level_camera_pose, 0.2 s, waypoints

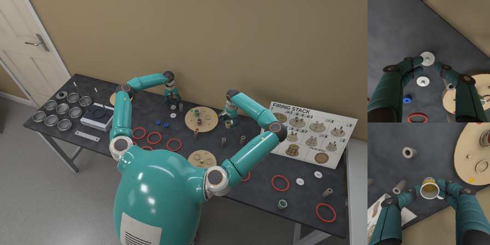R 216 1082 847, 1 100 1, -56 0 83, 26, tips 0 -22 145, 12 21 147, -12 22 147. L -126 1152 1092, 4 100 1, 99 -4 14, 22, tips 0 20 145, 12 -19 147, -12 -19 147. Base. Camera 1200, -4 78 62, 100 5 0
R554771462501600501444500583026t500500500i500500500m500500500 L468788523504600501599496514022t500500500i500500500m500500500 B500500500

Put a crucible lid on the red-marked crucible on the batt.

R545771472500600501445499583011t500507498i500496499m500493498
